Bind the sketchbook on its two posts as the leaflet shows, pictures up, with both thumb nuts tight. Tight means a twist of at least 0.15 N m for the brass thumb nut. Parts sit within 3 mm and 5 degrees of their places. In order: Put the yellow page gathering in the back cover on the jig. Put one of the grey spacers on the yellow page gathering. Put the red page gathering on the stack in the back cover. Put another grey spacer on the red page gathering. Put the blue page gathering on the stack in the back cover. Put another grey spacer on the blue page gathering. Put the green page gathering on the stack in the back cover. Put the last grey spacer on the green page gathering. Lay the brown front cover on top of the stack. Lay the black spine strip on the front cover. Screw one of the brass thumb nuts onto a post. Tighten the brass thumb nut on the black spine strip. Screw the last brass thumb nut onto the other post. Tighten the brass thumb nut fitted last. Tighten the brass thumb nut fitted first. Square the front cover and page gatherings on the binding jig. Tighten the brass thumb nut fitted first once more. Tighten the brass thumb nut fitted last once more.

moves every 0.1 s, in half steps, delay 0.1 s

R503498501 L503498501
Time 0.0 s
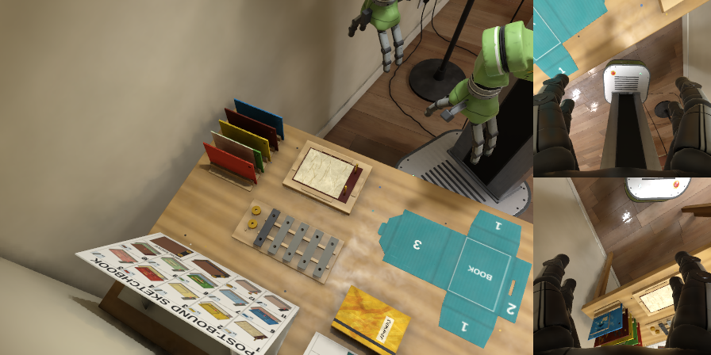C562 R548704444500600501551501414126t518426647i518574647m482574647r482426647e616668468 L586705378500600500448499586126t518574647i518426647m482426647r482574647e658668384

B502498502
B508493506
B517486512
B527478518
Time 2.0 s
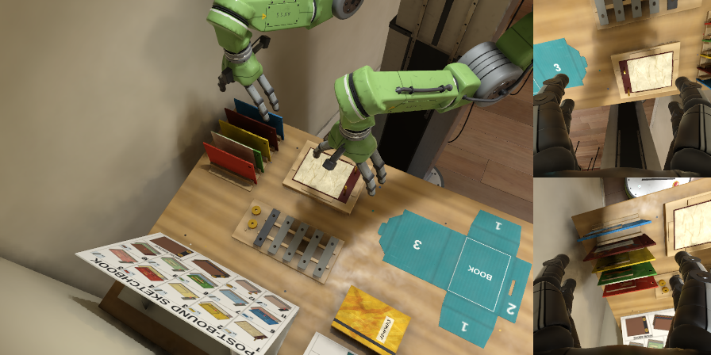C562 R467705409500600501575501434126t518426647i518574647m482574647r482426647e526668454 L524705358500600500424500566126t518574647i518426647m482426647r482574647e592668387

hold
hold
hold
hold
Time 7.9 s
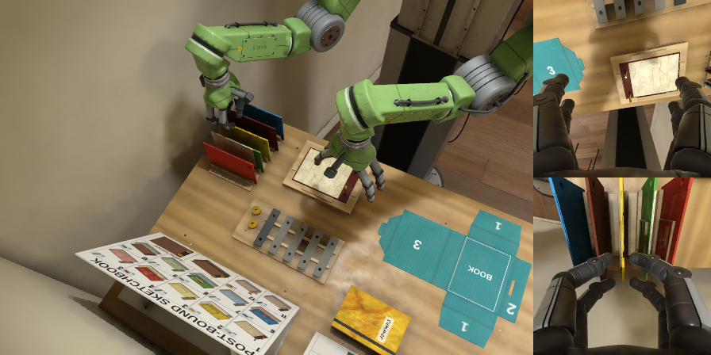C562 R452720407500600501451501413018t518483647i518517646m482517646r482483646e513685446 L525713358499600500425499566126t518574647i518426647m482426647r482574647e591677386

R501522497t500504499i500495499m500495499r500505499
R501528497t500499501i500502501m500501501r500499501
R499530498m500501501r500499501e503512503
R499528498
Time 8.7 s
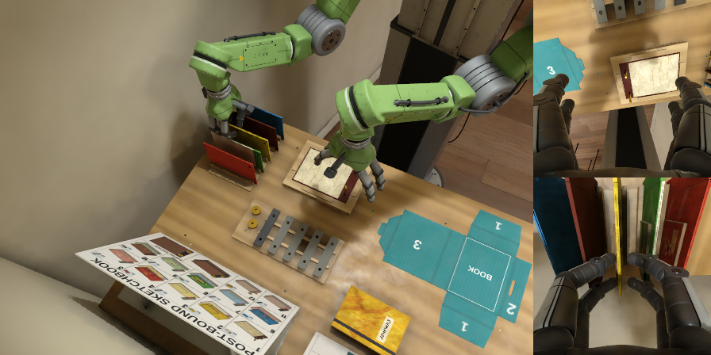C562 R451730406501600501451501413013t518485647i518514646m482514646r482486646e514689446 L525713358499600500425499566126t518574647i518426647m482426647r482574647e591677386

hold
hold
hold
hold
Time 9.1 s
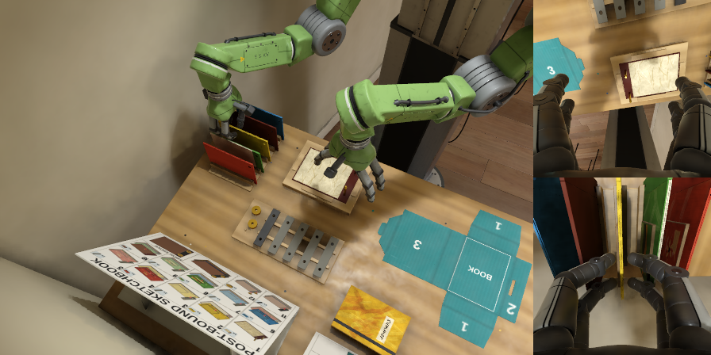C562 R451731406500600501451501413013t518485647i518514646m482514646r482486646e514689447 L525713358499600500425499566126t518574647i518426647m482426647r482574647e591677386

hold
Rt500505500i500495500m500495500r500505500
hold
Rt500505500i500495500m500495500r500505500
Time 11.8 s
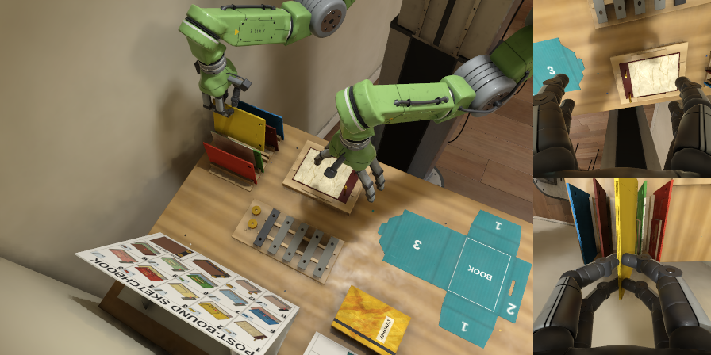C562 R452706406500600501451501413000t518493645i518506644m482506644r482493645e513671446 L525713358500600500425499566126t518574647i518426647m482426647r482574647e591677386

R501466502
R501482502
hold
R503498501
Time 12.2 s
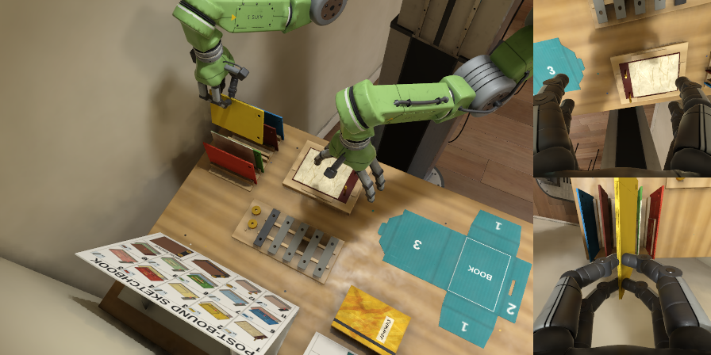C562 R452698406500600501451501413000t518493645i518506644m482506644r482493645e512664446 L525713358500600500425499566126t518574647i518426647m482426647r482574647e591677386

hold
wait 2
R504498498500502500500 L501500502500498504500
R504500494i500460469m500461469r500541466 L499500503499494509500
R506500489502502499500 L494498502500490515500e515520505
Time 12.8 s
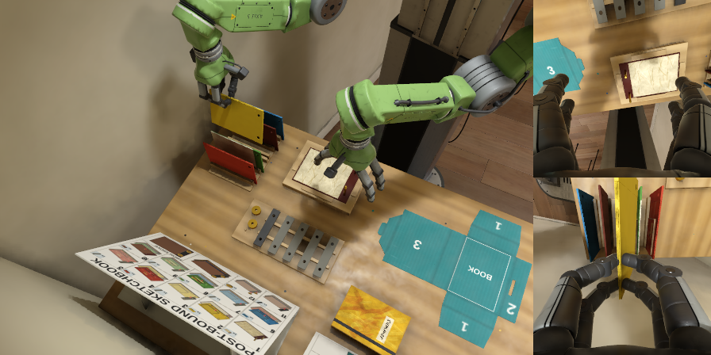C562 R452698406500600501451501413000t518493645i518506644m482506644r482493645e513663446 L524713358499600500424499565126t518574647i518426647m482426647r482574647e592677386

R510498483502504499500 L490498502500486522500
R513496479502504499500 L488498503500484526500e528530510
R515494479502504499500 L488496503499482529500
R515494479501504497500 L489498505500482530500
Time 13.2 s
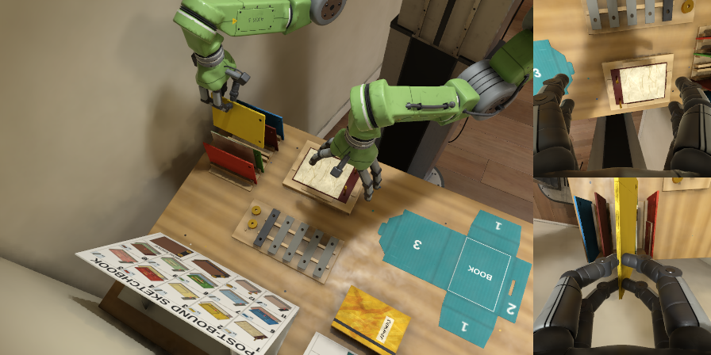C562 R453698403501600502449502414000t518493645i518506644m482506644r482493645e512663444 L522713358485599499420488558126t518574647i518426647m482426647r482574647e595682388

R513494479501504497500 L489498505500482530500
R513498479501504497500 L488500507499482529500
R512500478502506499500 L488498507499482529500
R512498478502506499500 L489498509499482529500
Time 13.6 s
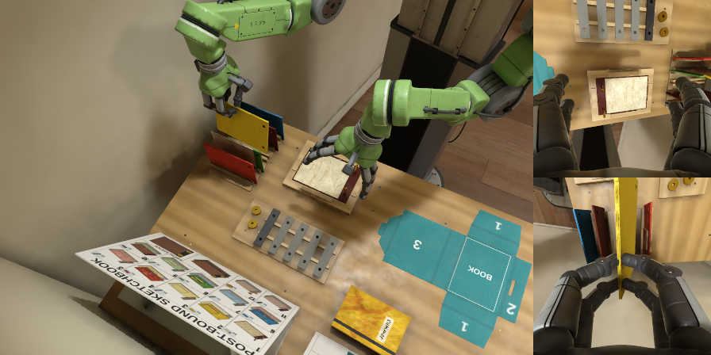C562 R456698398503600504446505416000t518493645i518506644m482505644r482493645e512660442 L519713359465594495417472548126t518574647i518426647m482426647r482574647e602689391

R513498479501504497500 L490498506500482530500
R514496481501504497500 L490498506500482530500
R514496481501504497500 L490500506499484529500
R513496479502504499500 L490500506499484529500
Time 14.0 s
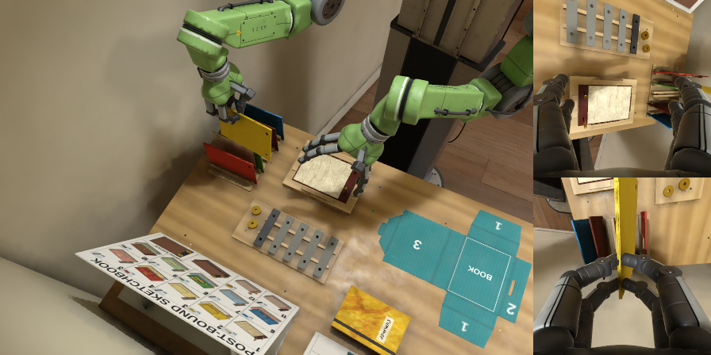C562 R458697394504600505443507418000t518493645i518506644m482505644r482493645e511659440 L515712360448585489419455537126t518574647i518426647m482426647r482574647e611692395

R512498478502504499500i500461470m500462470r500541465 L492500506500482530500
R512498478501504497500 L491500504498482531500
R512498478501506497500 L491500504497482529500
R514498477 L488500503499482529500
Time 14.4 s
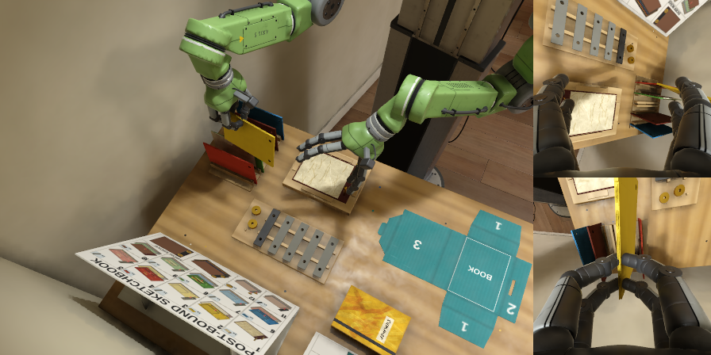C562 R460697389506600507441509420000t518493645i518506644m482506644r482493645e510657438 L513712361434573482425439528126t518574647i518426647m482426647r482574647e622692398

R515498479502504499500 L487502505500482530500
R513498479501504497500 L487502505500482530500
R511496480501506497500 L489500505498482531500
R512496482 L488500503497482529500
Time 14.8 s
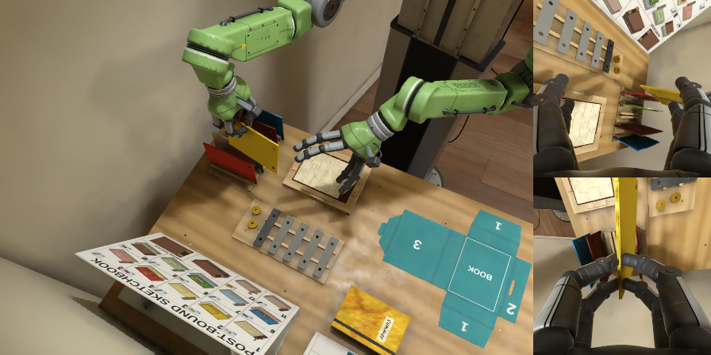C562 R463697385507599508439511422000t518493645i518506644m482506644r482493645e509656435 L509712361424558472436425519126t518574647i518426647m482426647r482574647e630692398

R514496481502504499500 L487500505499482529500
R516496480502504499500 L484500509500482530500
R515494479501506497500 L484500509500482530500
R515496479501506497500 L486500508500482530500
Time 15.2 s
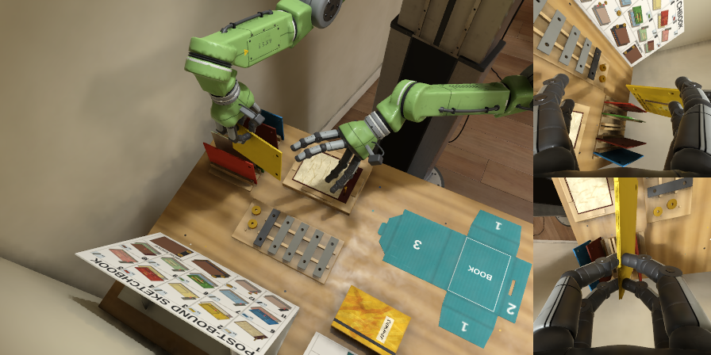C562 R465697380508599509436512424000t518493645i518506644m482506644r482493645e509654432 L506712361418542461450414513126t518574647i518426647m482426647r482574647e634692395

R512498478501504497500 L485500506500482530500
R513500479501504497500 L483500507499482529500
R513498479501504497500 L483500507499482529500
R514498481502504499500 L485498506500482530500
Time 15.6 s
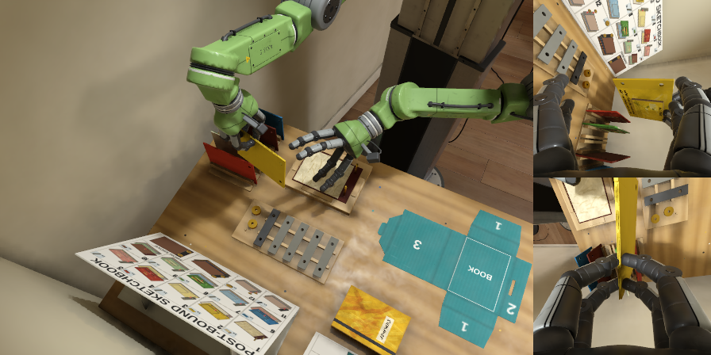C562 R468696376511599510434515426000t518493645i518506644m482506644r482493645e508653429 L503712362416525451468406508126t518574647i518426647m482426647r482574647e632693390

R512500482502504499500 L485498506500482530500
R513498479502506499500 L485498506499482529500
R512498478501506497500 L486498508499482529500
R513496479501504497500t500529480i500461471m500462471r500542464 L486498508499482529500
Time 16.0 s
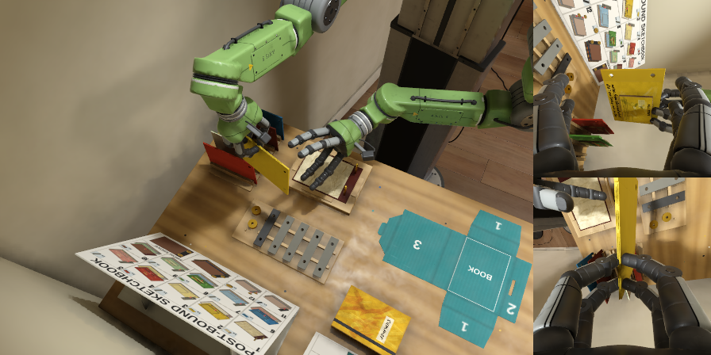C562 R470697371512599512432517429000t518493645i518506644m482506644r482493645e507651426 L500711363420507441487401506126t518574647i518426647m482426647r482574647e625696387

R512496482501504497500 L485498506498482527500
R510496487 L489498505500486520500
R506498493500502500500 L493498505499492513500
hold
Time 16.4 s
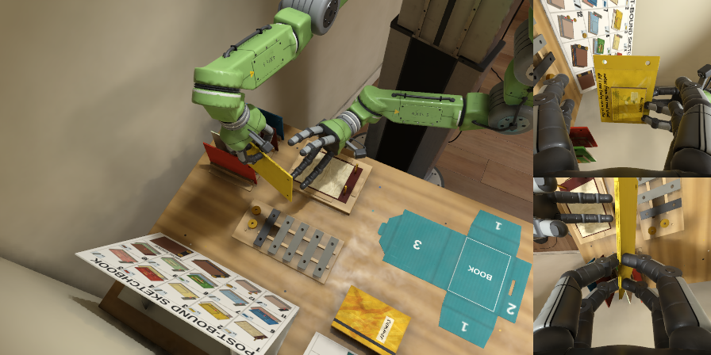C562 R472696367514598512430519431000t518493645i518506644m482506644r482493645e507650423 L497710364427493432504400506126t518574647i518426647m482426647r482574647e615698388

hold
R503498501
hold
Lt500497500i500503500m500503500r500497500
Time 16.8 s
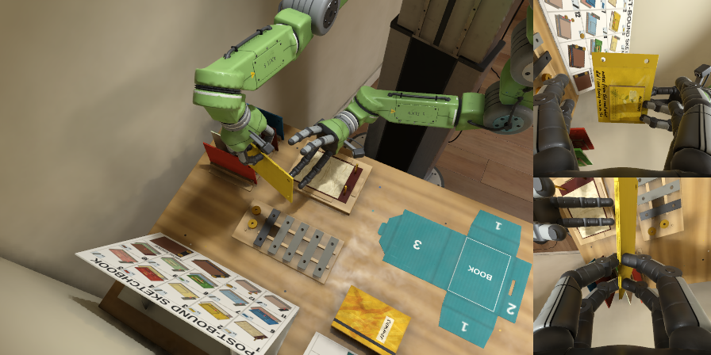C562 R473696367514598512430518432000t518493645i518506644m482506644r482493645e507650423 L497710364428491431507400506126t518574647i518426647m482426647r482574647e614698388

L497498497t500494502i500509503m500509503r500491503
L491498493t500498500i500502500m500502500r500498500
L484496487t500495501i500508502m500508502r500492502
L479496481t500488503i500518504m500518504r500482504
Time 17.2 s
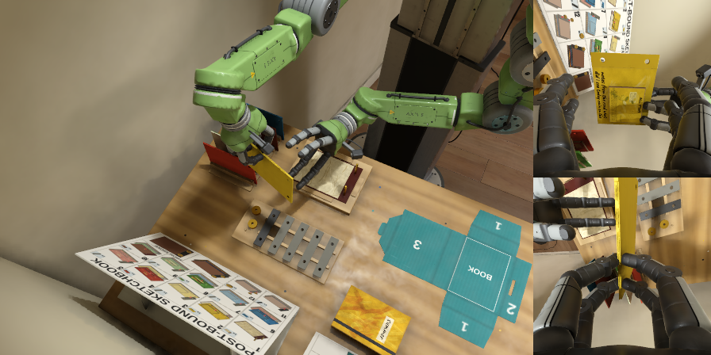C562 R473696367514598512430518431000t518493645i518506644m482506644r482493645e507650423 L495710363429491431507400506122t518570647i518431648m482431648r482569648e613698388

L477496477t500502499i500497499m500497499r500503499
L477496475498502501500
L475494476
L476496480i500495498m500495498r500505498
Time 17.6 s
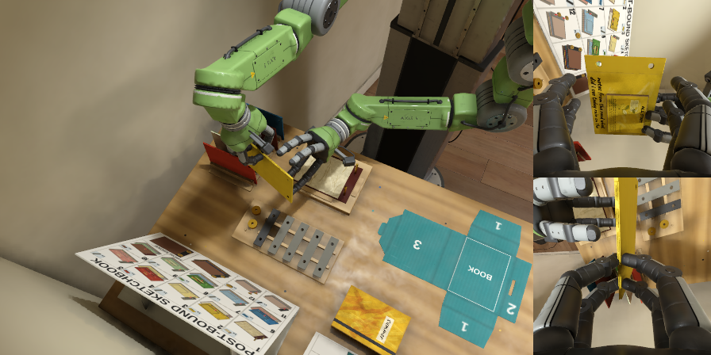C562 R473696367514598512430518431000t518493645i518506644m482506644r482493645e507650423 L490709358428490431507401507122t518570647i518432648m482432648r482568648e610699390

L481496486
Rr500542462 L488496492
L496498495
hold
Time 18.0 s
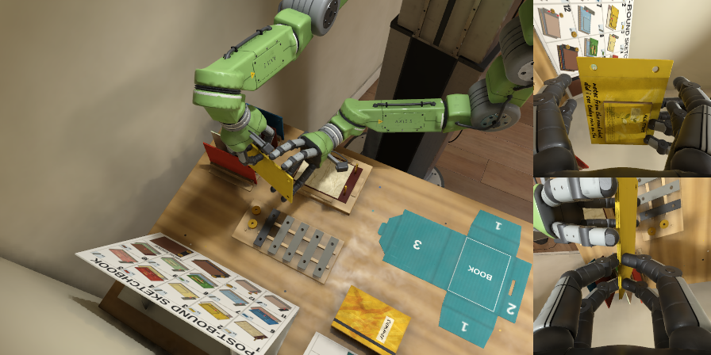C562 R473696367514598512430518431000t518493645i518506644m482506644r482493645e507650423 L486709355428490431507401507126t518571646i518429647m482429647r482571647e607699391

L503498501
hold
L501498502
L497500499
L496498495
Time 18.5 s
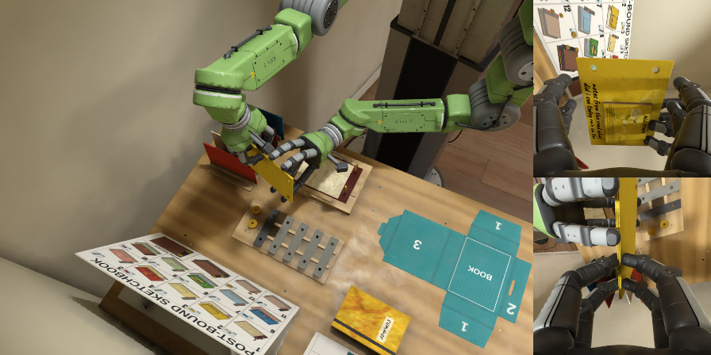C562 R473696367514598512430518431000t518493645i518506644m482506644r482493645e507650423 L486709355428490431507401507126t518571646i518429647m482429647r482571647e607699391

hold
L499498498
hold
hold
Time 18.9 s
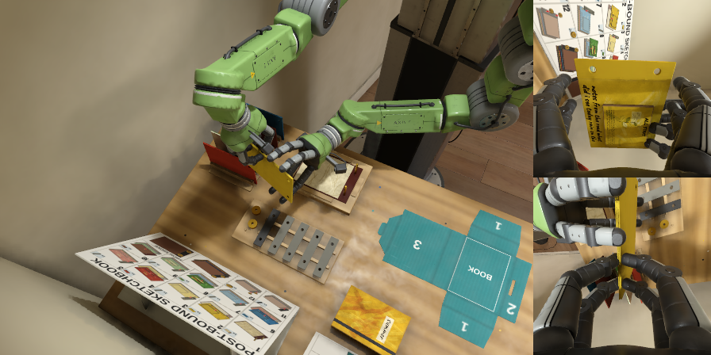C562 R473696367514598512430518431000t518493645i518506644m482506644r482493645e507650423 L485709354428490431507401507126t518571646i518429647m482429647r482571647e606699391

hold
Ri500462472m500462472
L503498503
hold
L503498503
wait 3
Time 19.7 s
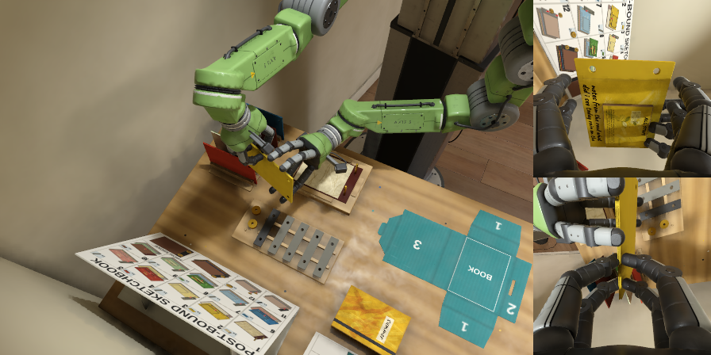C562 R473696367514598512430518431000t518493645i518506644m482506644r482493645e507650423 L485709354428490431507400507126t518571646i518429647m482429647r482571647e606699391

Lt500494500i500505500m500505500r500495500
hold
Lt500495500i500504500m500504500r500496500
Lt500497500i500504500m500504500r500496500
Li500504500m500504500r500496500
Lt500498500i500504500m500504500r500496500
Rm500463473r500543461 Lt500497500i500504500m500504500r500496500
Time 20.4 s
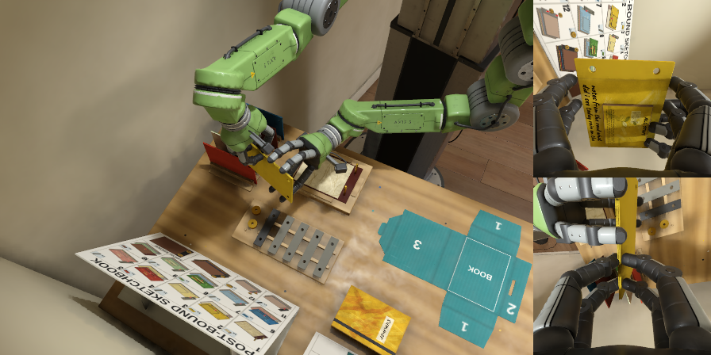C562 R473696367514598512430518431000t518493645i518506644m482506644r482493645e507650423 L485709354428490431507401507111t518564647i518437647m482437647r482563647e606699391

Lt500497500i500504500m500504500r500501500
Lt500502500i500504500m500500499
Lt500497501i500506501m500506501r500492501
Lt500487502i500516502m500517502r500480502
Lt500478502i500527501m500529501r500469501
Lt500479501i500529500m500530500r500469500
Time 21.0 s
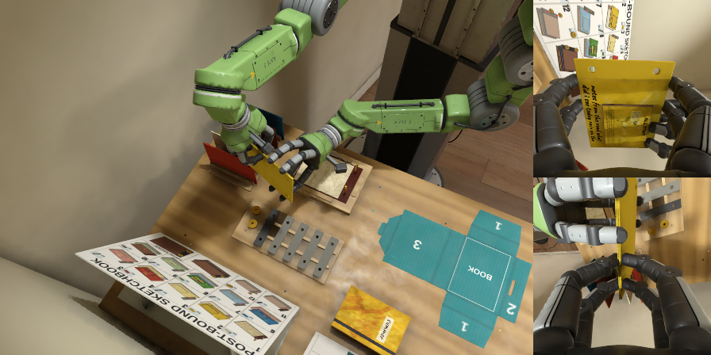C562 R473696367514598512430519431000t518493645i518506644m482506644r482494645e507650423 L485709354428490431507401507103t518561647i518442647m482441647r482561647e606699391

R501498502500500500500t500516492i500479489m500479489r500526484 Li500529500m500530500
Rt500499500i500499500m500499500r500501500
Ri500501500m500501500r500499500 Lr500470501
R503498501t500499500i500502500m500502500r500499500
Rt500500499m500502499r500498499
Rt500499499i500502500m500503500r500497499
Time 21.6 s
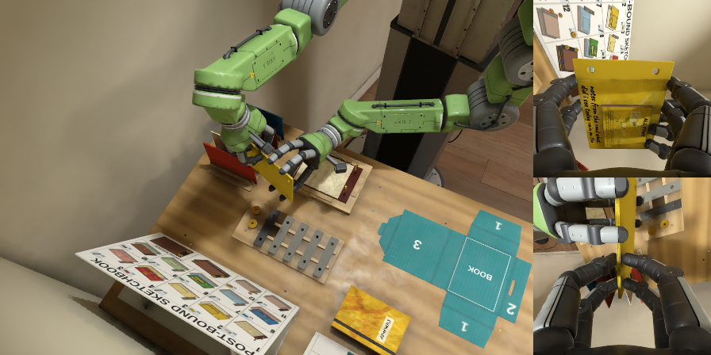C562 R473696367514598513430519432002t518490646i518508645m482508645r482491646e507650422 L485709354428490431507400507102t518560647i518442647m482442647r482560647e606699391

Rt500493500i500508501m500508501r500492500
Rt500491501i500508501m500508502
Rt500494501i500507501m500507501r500494501
Rt500498501m500504501r500497501
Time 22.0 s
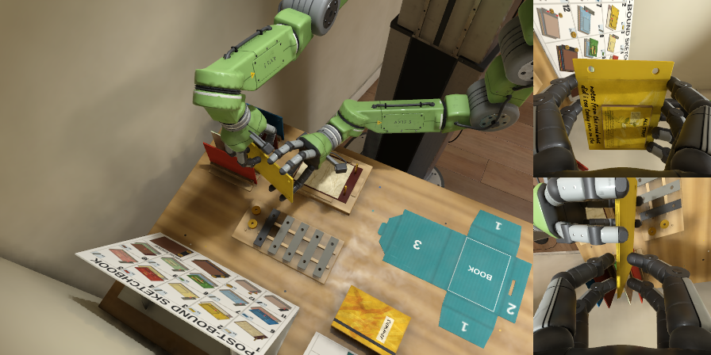C562 R473696367514598512430519431017t518482646i518515646m482515646r482485646e507650423 L485709354428490431507400507102t518560647i518442647m482442647r482559647e606699391

hold
hold
R501498502r500499500 L506502498
R497498503 L508506492
R494498507 L514514486
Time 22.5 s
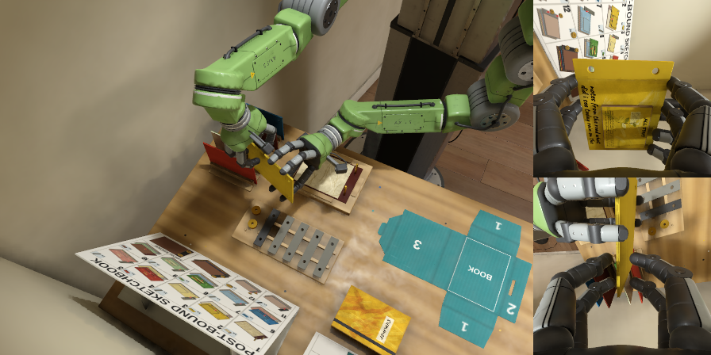C562 R472696367514598513430519431020t518482647i518517646m482517646r482482646e507650423 L486709353428490431507400507102t518560647i518442647m482442647r482559647e606699391

R493498509 L518518482
R492498512 L523518488506498493500
R491498515 L525512498514496488500
R485500517498498501500 L525506509522496484500
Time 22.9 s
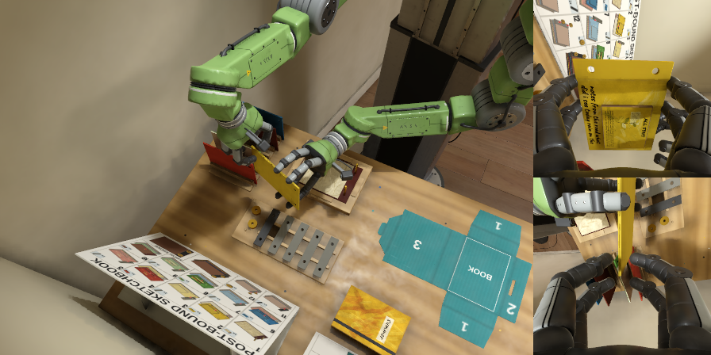C562 R470696369514598512430519432020t518482647i518517646m482517646r482482646e506650423 L489713350428494431504400504102t518560647i518442647m482442647r482559647e609699391

R480504519497494503500 L524504516525496481500
R478506520497492503500 L523502519528494478500
R478506520497492503500 L523502519528494478500
R477506518497492503500 L523504519528494480500
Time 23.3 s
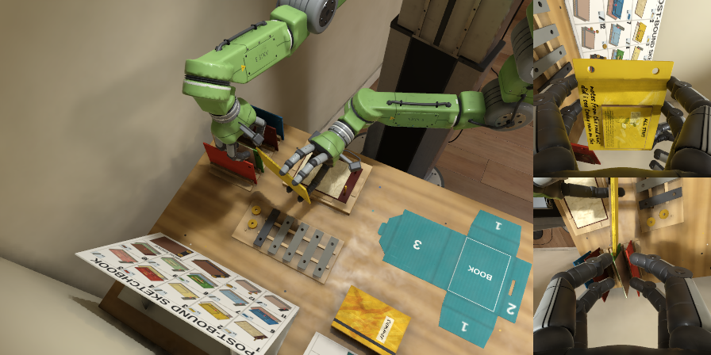C562 R466697372512599511432516428020t518482647i518517646m482517646r482482646e506651425 L494715353432516429491401486102t518560647i518442647m482442647r482559647e613698390

R477506518497492503500 L522506517528494478500
R476506516495492504500 L522506517528494478500
R475506519495492504500 L524506516528494478500
R477504518497492503500 L524506516528494480500
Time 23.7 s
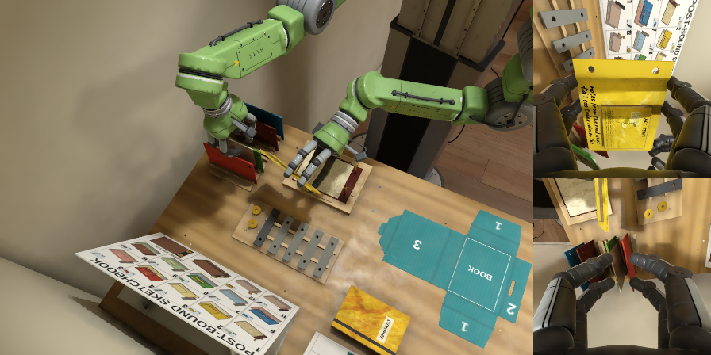C562 R461699375509599509436513424020t518482647i518517646m482517646r482482646e505653427 L499717357439540432477408467102t518560647i518442647m482442647r482559647e614698390

R480504519497492503500e498500510 L524508516528494478500e494498500
R478506520497492503500 L523508514528494478500
R478510520495492504500 L521506513528494478500
R478510520495492504500 L521506513528492478500
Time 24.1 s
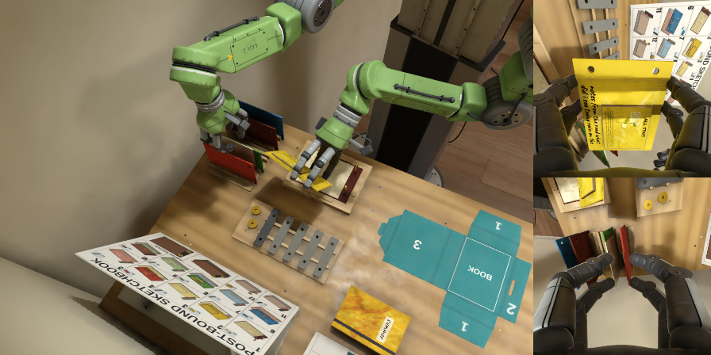C562 R456700379507600507440510420020t518482647i518517646m482517646r482482646e504654430 L504719360449561440466421449102t518560647i518442647m482442647r482559647e612697390

R478508520497492503500 L522504512528492478500
R478504520497492503500 L523504514528494478500
R478504520495494504500 L523506514529494477500
R478506520495492504500 L524506516528494478500
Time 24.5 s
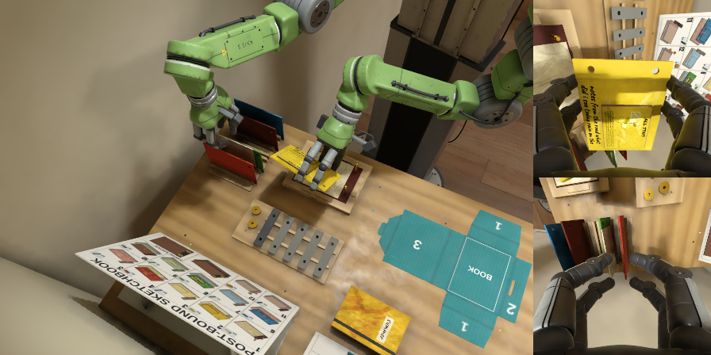C562 R451702383504600505445506417020t518482647i518517646m482517646r482482646e504657432 L508721363462579452457439434102t518560647i518442647m482442647r482559647e606696391

R475506519497492503500 L524508516528494478500
R475506519498492505500 L524510516528494478500
R477506518497494503500 L521510515528494478500
R483512516497494503500 L522508512528492478500
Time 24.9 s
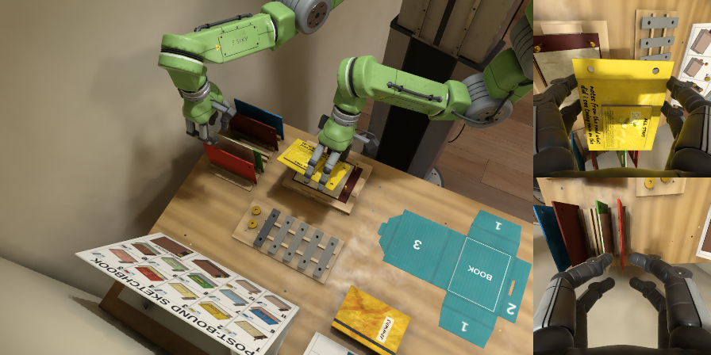C562 R445703386501600502449503414020t518482647i518517646m482517646r482482646e503658434 L513724367476592467452460422102t518560647i518442647m482442647r482559647e600695391

R488516512 L524508512528492478500
R494524507 L525508513528494478500
R497526503 L523508514528494478500
R497530503 L520514511525496481500
